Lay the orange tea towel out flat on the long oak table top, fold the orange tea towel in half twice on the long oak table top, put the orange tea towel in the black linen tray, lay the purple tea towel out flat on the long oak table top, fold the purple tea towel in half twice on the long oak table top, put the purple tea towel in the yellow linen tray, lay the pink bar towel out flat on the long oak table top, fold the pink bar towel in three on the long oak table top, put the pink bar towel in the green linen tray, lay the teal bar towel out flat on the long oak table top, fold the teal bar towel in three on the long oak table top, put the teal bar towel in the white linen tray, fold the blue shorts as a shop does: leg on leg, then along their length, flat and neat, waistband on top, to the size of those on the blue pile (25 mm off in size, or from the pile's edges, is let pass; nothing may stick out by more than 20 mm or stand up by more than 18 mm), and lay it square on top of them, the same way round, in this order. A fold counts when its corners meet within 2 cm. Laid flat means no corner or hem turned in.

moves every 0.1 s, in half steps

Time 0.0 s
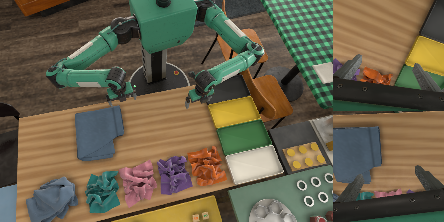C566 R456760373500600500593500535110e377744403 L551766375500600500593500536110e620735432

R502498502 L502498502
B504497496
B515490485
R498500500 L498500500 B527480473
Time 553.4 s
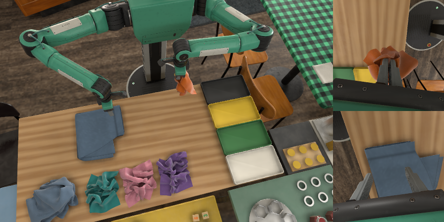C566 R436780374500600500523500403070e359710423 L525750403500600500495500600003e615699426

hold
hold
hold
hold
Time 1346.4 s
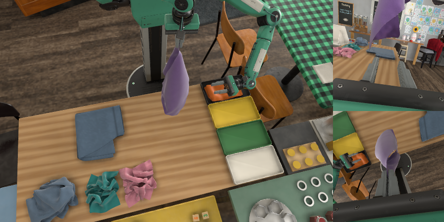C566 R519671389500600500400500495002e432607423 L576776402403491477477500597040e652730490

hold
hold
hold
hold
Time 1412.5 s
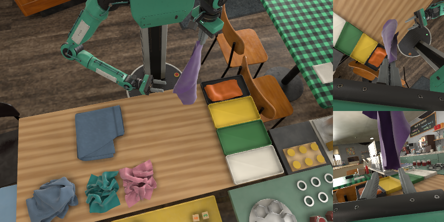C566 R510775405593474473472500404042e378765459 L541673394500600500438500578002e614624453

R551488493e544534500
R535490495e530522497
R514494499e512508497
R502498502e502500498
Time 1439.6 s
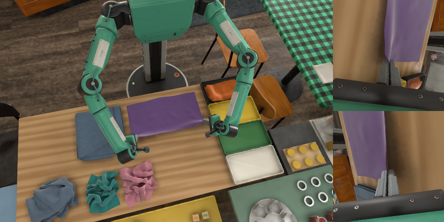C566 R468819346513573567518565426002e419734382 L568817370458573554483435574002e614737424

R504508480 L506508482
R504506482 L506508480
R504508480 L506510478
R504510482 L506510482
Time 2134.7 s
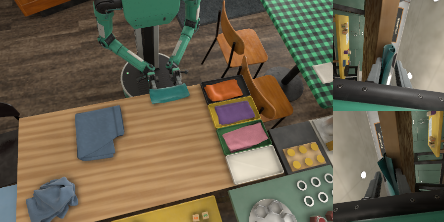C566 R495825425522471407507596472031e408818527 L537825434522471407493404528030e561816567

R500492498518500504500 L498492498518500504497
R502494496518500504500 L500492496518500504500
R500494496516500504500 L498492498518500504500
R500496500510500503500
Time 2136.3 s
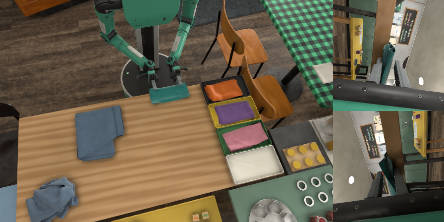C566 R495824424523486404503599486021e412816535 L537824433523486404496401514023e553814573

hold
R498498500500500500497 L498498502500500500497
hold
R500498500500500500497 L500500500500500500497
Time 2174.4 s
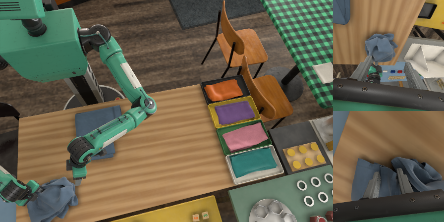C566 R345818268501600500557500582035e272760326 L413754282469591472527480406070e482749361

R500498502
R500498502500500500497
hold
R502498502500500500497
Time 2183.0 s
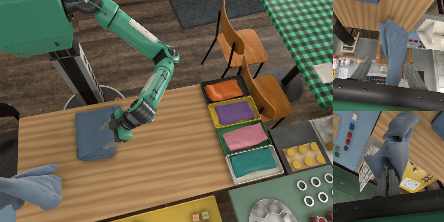C566 R354689268506597475557517580003e271671318 L446717312427564475526492404070e509716410

R500456502e504462498 L500458502e497462494
R500462502e504464498 L498462502e496462496
R500470504e502466500 L498470504e496466500
R498478504e502478500 L498482504e496478498
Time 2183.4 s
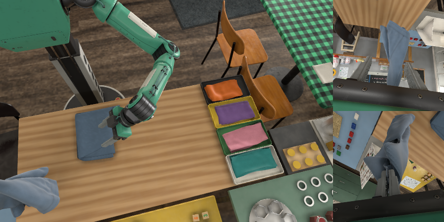C566 R354682268506597475557517580003e271663318 L446710312427564475527492404070e508708410

Re504492498 L500490504
L500496502
hold
hold
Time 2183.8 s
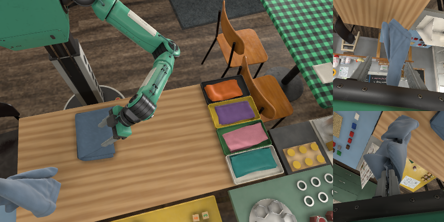C566 R354681268506597475557517580003e271662318 L446709312427564475527492404070e508707410

hold
hold
hold
hold
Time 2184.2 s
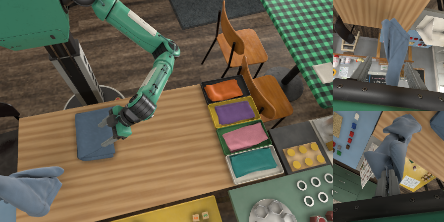C566 R354681268506597475557517580003e271662318 L446709312427564475527492404070e508707410

hold
hold
hold
hold
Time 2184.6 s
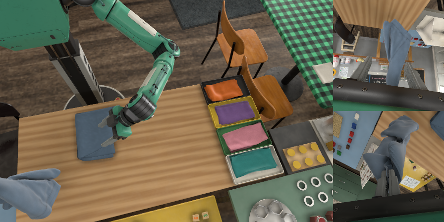C566 R354681268506597475557517580003e271662318 L446709312427564475527492404070e508707410

hold
hold
hold
hold
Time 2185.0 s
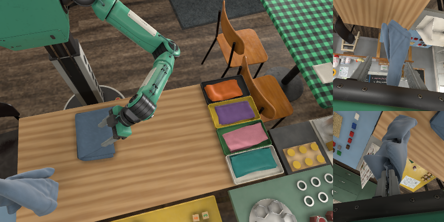C566 R354681268506597475557517580003e271662318 L446709312427564475527492404070e508707410

hold
hold
hold
hold
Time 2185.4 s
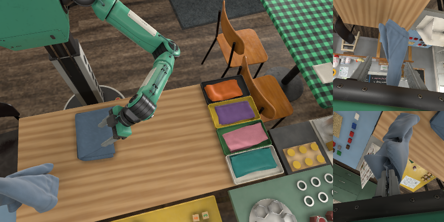C566 R354681268506597475557517580003e271662318 L446709312427564475527492404070e508707410

hold
hold
hold
hold
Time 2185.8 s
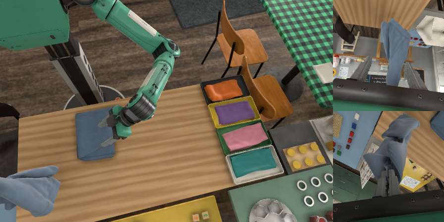C566 R354681268506597475557517580003e271662318 L446709312427564475527492404070e508707410

hold
hold
hold
hold
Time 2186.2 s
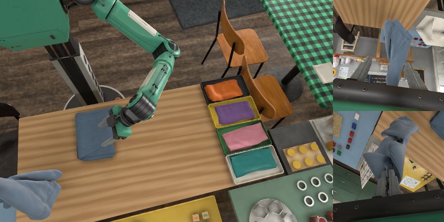C566 R354681268506597475557517580003e271662318 L446709312427564475527492404070e508707410

hold
hold
hold
hold
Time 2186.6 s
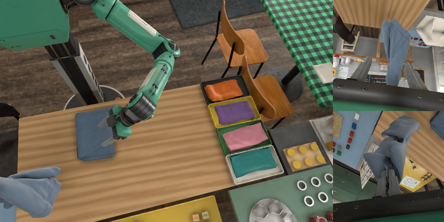C566 R354681268506597475557517580003e271662318 L446709312427564475527492404070e508707410

hold
hold
hold
hold
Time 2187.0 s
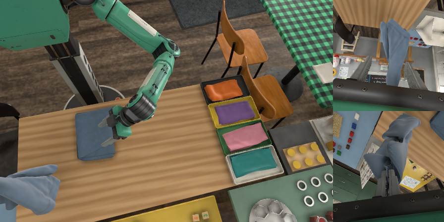C566 R354681268506597475557517580003e271662318 L446709312427564475527492404070e508707410

hold
hold
hold
hold
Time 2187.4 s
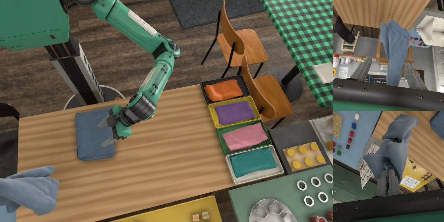C566 R354681268506597475557517580003e271662318 L446709312427564475527492404070e508707410

hold
hold
hold
hold
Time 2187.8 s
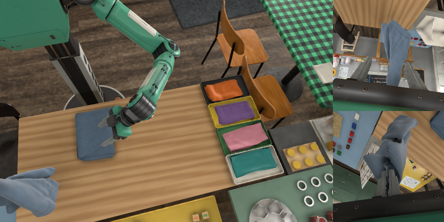C566 R354681268506597475557517580003e271662318 L446709312427564475527492404070e508707410

hold
hold
hold
hold
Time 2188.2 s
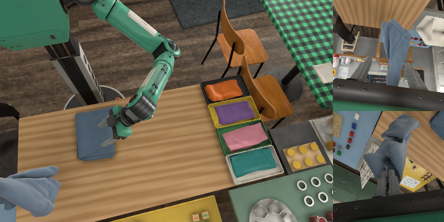C566 R354681268506597475557517580003e271662318 L446709312427564475527492404070e508707410

hold
hold
hold
hold
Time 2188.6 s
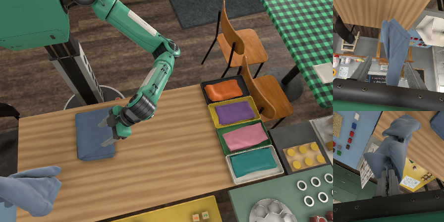C566 R354681268506597475557517580003e271662318 L446709312427564475527492404070e508707410

hold
hold
hold
hold
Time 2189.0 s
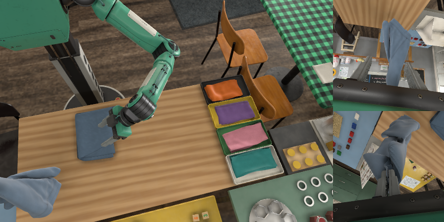C566 R354681268506597475557517580003e271662318 L446709312427564475527492404070e508707410

hold
hold
hold
hold
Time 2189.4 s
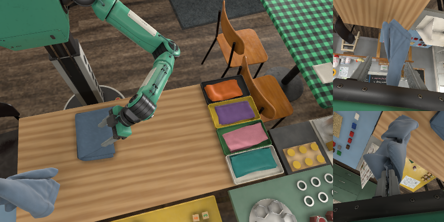C566 R354681268506597475557517580003e271662318 L446709312427564475527492404070e508707410

hold
hold
hold
hold
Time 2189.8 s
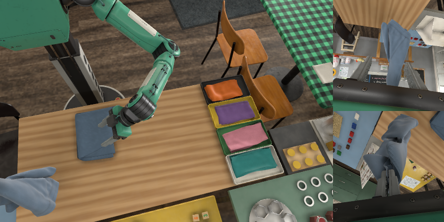C566 R354681268506597475557517580003e271662318 L446709312427564475527492404070e508707410

hold
hold
hold
hold
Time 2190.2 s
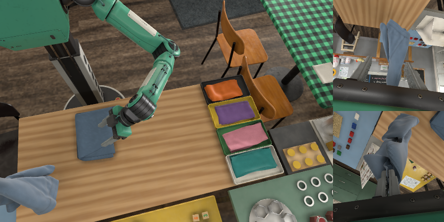C566 R354681268506597475557517580003e271662318 L446709312427564475527492404070e508707410

hold
hold
hold
hold
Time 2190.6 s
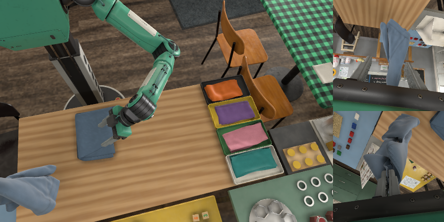C566 R354681268506597475557517580003e271662318 L446709312427564475527492404070e508707410

hold
hold
hold
hold
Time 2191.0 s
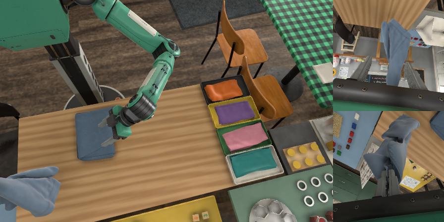C566 R354681268506597475557517580003e271662318 L446709312427564475527492404070e508707410

hold
hold
hold
hold
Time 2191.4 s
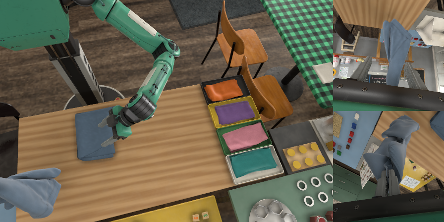C566 R354681268506597475557517580003e271662318 L446709312427564475527492404070e508707410

hold
hold
hold
hold
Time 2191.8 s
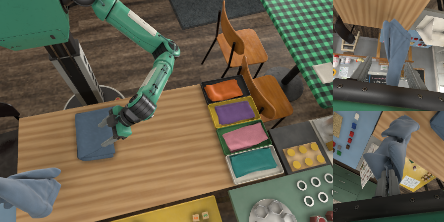C566 R354681268506597475557517580003e271662318 L446709312427564475527492404070e508707410

hold
hold
hold
hold
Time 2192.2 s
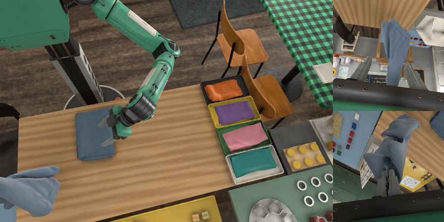C566 R354681268506597475557517580003e271662318 L446709312427564475527492404070e508707410

hold
hold
hold
hold
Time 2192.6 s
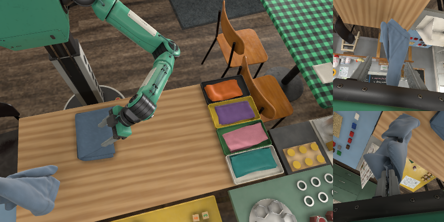C566 R354681268506597475557517580003e271662318 L446709312427564475527492404070e508707410

hold
hold
hold
hold
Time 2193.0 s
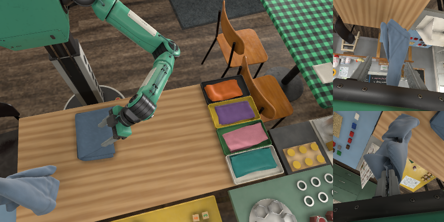C566 R354681268506597475557517580003e271662318 L446709312427564475527492404070e508707410

hold
hold
hold
hold
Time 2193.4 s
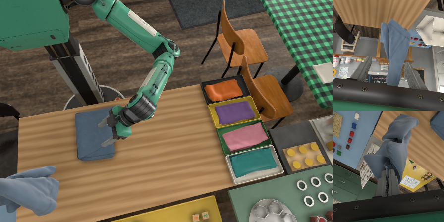C566 R354681268506597475557517580003e271662318 L446709312427564475527492404070e508707410

hold
hold
hold
hold
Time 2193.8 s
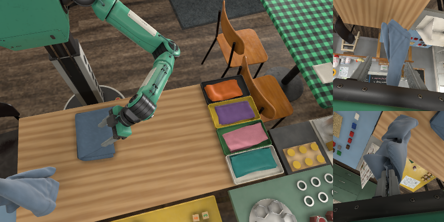C566 R354681268506597475557517580003e271662318 L446709312427564475527492404070e508707410

hold
hold
hold
hold
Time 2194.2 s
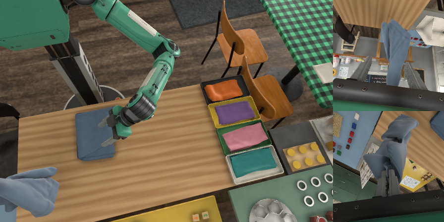C566 R354681268506597475557517580003e271662318 L446709312427564475527492404070e508707410

hold
hold
hold
hold
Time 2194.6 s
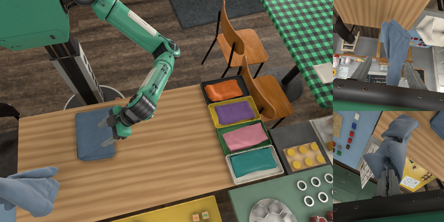C566 R354681268506597475557517580003e271662318 L446709312427564475527492404070e508707410

hold
hold
hold
hold
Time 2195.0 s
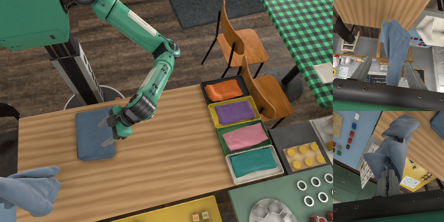C566 R354681268506597475557517580003e271662318 L446709312427564475527492404070e508707410

hold
hold
hold
hold
hold
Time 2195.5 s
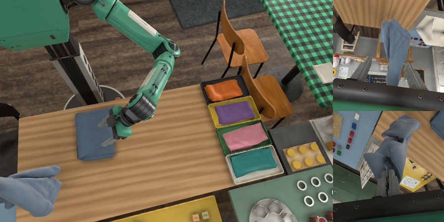C566 R354681268506597475557517580003e271662318 L446709312427564475527492404070e508707410

hold
hold
hold
hold
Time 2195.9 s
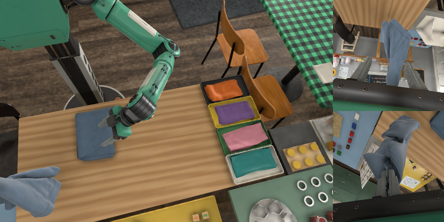C566 R354681268506597475557517580003e271662318 L446709312427564475527492404070e508707410

hold
hold
hold
hold
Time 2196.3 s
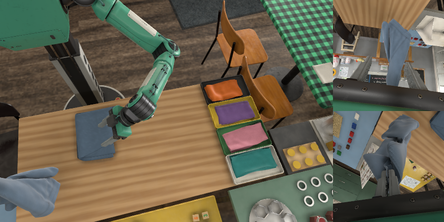C566 R354681268506597475557517580003e271662318 L446709312427564475527492404070e508707410

hold
hold
hold
hold
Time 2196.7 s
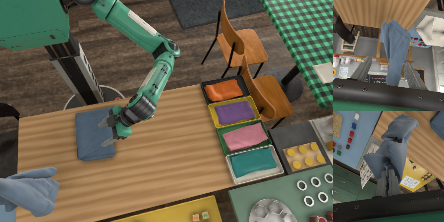C566 R354681268506597475557517580003e271662318 L446709312427564475527492404070e508707410

hold
hold
hold
hold
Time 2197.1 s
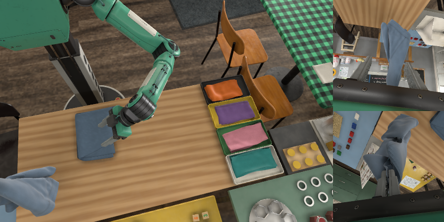C566 R354681268506597475557517580003e271662318 L446709312427564475527492404070e508707410

hold
hold
hold
hold
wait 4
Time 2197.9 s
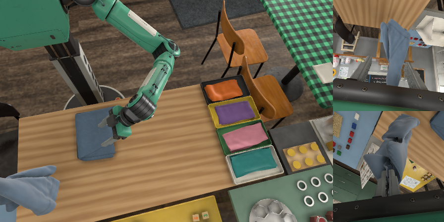C566 R354681268506597475557517580003e271662318 L446709312427564475527492404070e508707410

hold
hold
hold
hold
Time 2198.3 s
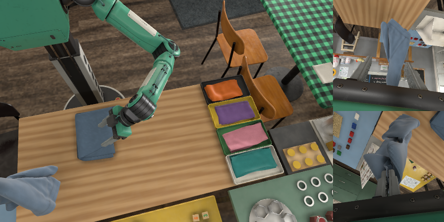C566 R354681268506597475557517580003e271662318 L446709312427564475527492404070e508707410

hold
hold
hold
hold
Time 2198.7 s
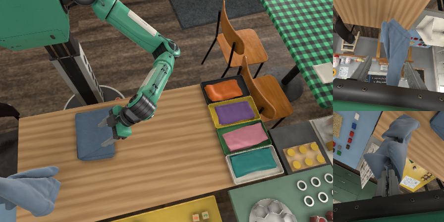C566 R354681268506597475557517580003e271662318 L446709312427564475527492404070e508707410

hold
hold
hold
hold
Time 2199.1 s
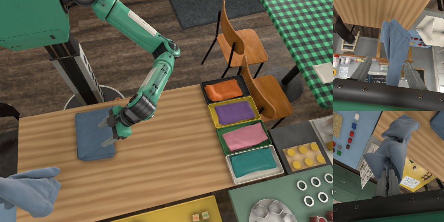C566 R354681268506597475557517580003e271662318 L446709312427564475527492404070e508707410

hold
hold
hold
R499490514 L498508504488506499500
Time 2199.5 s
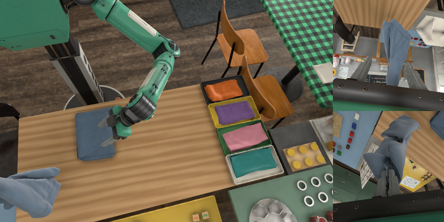C566 R354681268506597475557517580003e271662318 L446709312427564475526491404070e508707410

R499484526e494482501 L498518504476512500500
R499482532e490470503 L496524504472516499500
R497482530e490474503 L495524506472516499500
R497484528 L494526503472516499500
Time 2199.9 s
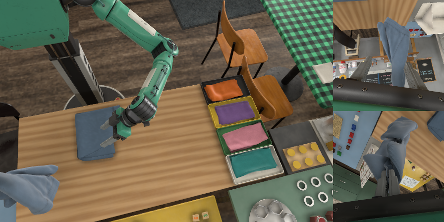C566 R354678274506596474557518580003e269657319 L446714313424559471515472405070e507711415

R499484528 L494526503472516499500
R499484528e496482502 L496522502472514499500
R499486528e487472505 L496524504472514499500
R499484530e494474503 L495524506472516499500
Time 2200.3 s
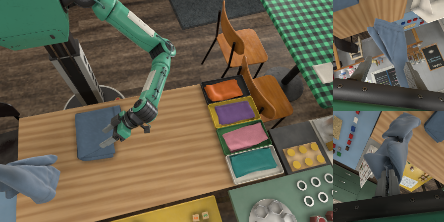C566 R354675280506596474557518580003e267653320 L445720313421552468504452412070e504716419

R499482532 L497524508472516499500
R499484532 L497524506472516499500
R499482528e498482502 L498522504472514499500
R499484528e491470505 L496526504472514499500
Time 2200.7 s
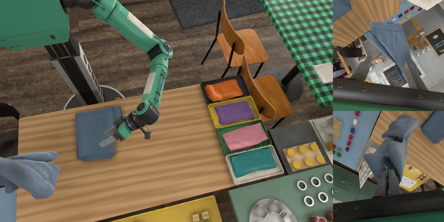C566 R354672286506596474557518580003e265650321 L445726313418546467494435424070e501721422

R499484530e491474505 L493526505472516499500
R497484532 L491524507472516499500
R497484530 L493524507472516499500
R499482528 L493522505472516499500
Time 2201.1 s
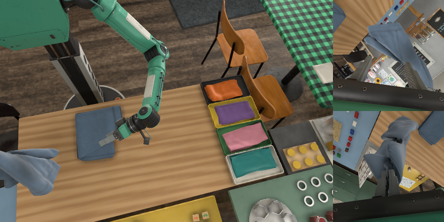C566 R354669292506596474557518580003e264646322 L443731314414539468486421441070e497726423

R499484528e498480504 L495524506472514499500
R499484528e493468507 L495524506472514499500
R499482528e495474506 L495522508472516499500
R499484530e500486502 L495522508472516497500
